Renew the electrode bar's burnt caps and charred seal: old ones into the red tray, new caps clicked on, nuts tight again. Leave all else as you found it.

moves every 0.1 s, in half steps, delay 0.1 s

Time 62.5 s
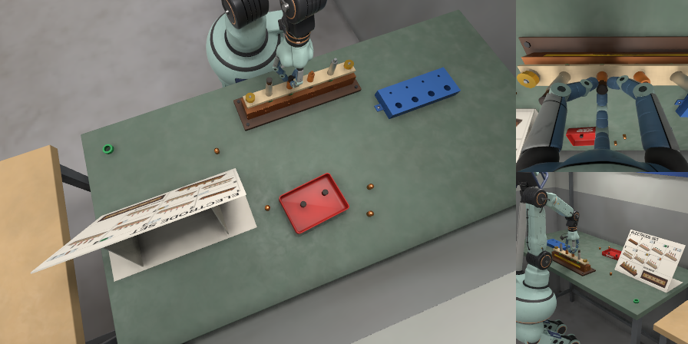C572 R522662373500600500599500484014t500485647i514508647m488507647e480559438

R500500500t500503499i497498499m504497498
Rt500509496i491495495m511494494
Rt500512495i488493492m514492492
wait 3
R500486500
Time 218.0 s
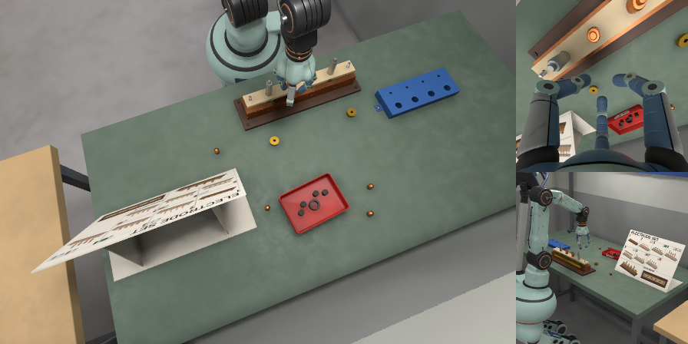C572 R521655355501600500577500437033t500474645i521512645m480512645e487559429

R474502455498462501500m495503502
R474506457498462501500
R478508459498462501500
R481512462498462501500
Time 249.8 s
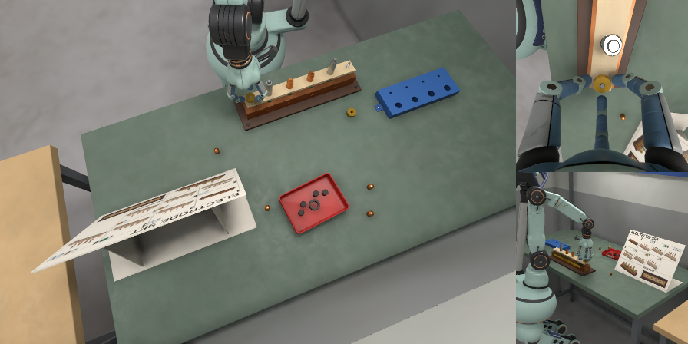C572 R491664362509599504522502402035t500474647i522513647m478512646e492559435

R500500500488382497500
R500500500489384496500
R500500500489384496500
R500500500489384496500
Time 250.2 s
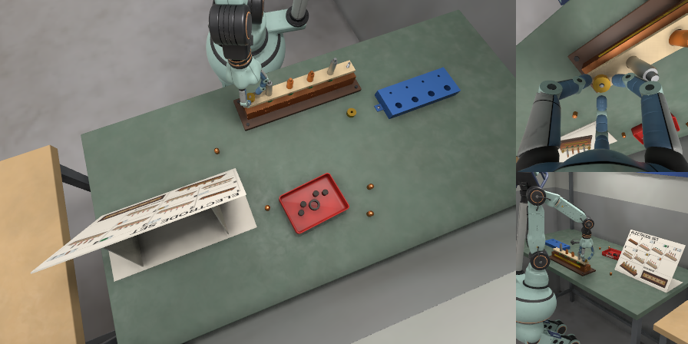C572 R491664362509599504590493456035t500474647i522513647m478512646e492559435

R500500500489386496500
R500508500488384497500
R500514500488384497500t500505500i496497500m504498500
R500514500489382496500
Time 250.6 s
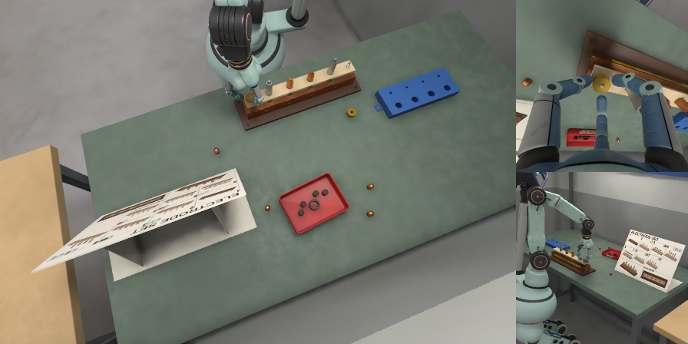C572 R491666362509600504594490532035t500475647i522513647m478512646e492559435

R500512500489402496500t500505500i496497500m504498500
R500508500497482499500t500501500i495498500m504498500
R500502500508570503500t500503498i495497498m504498498
R500502500511610504500t500509496i488494494m512493494
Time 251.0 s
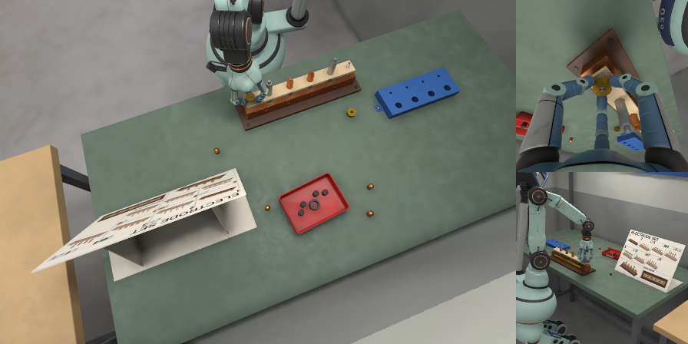C572 R491667362509599504583490555027t500478647i518510647m481511647e492559433

R500502500511616504500t500516493i481490489m518489490
R500500500512616503500t500516493i479490488m519488489
R500500500512614503500
R500500500511618504500m518488490
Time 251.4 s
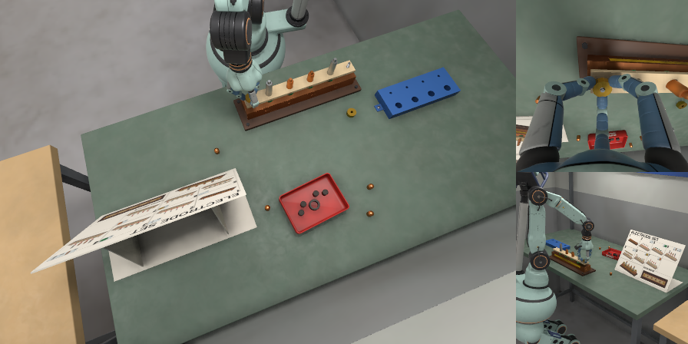C572 R491668362509599504596492471024t500481646i518510646m483510645e492559433

R500498500511620504500
R500498500512616503500m517489490
R500500500512614503500
R500500500512616503500
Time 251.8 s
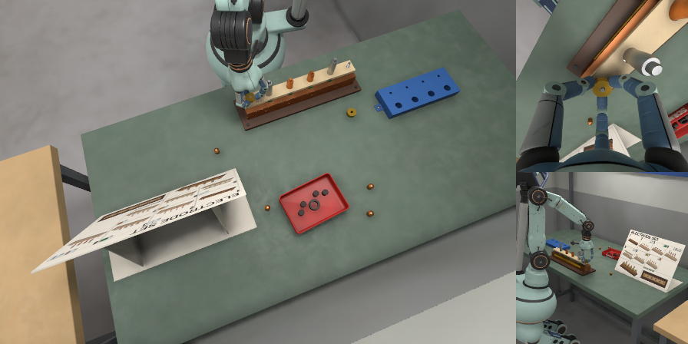C572 R491668362509600504538500407024t500480646i518509646m483510645e491559433

R500498500512618503500
R500498500512616503500m516489492
R500498500512616503500
R500498500511618504500
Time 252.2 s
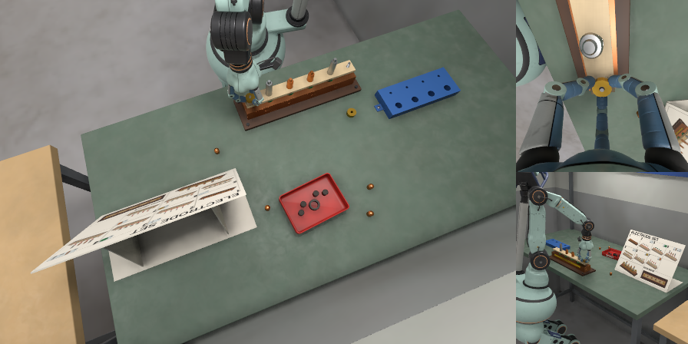C572 R491668362509600504451508413024t500480646i518509646m483510645e491559433

R500498500511618504500
R500498500512616501500
R500500500512616501500i477495488m514486491
R500500500512620503500i476497488m512482491
